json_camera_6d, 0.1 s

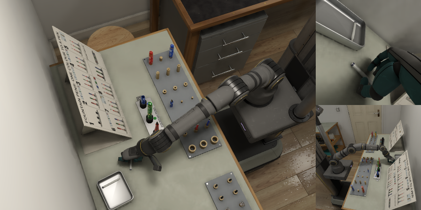R -102 213 1326, -3 42 91, -100 0 -4, 10, tips 15 23 90, 14 55 92, 6 37 62. Base. Camera 2148, 3 -43 -90
{"arm": {"position": [-0.102, 0.213, 1.326], "rotation": [0.018, 0.906, -0.423, -0.999, 0.004, -0.036], "gripper": 0.010, "thumb": [0.015, 0.023, 0.090], "index": [0.014, 0.055, 0.092], "middle": [0.006, 0.037, 0.062]}, "base": [0.000, 0.000, 0.000]}

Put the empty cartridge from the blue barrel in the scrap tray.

{"arm": {"position": [-0.103, 0.214, 1.328], "rotation": [0.018, 0.906, -0.423, -0.999, 0.003, -0.036], "gripper": 0.010, "thumb": [0.015, 0.023, 0.090], "index": [0.014, 0.055, 0.091], "middle": [0.006, 0.037, 0.062]}, "base": [0.000, 0.000, 0.000]}
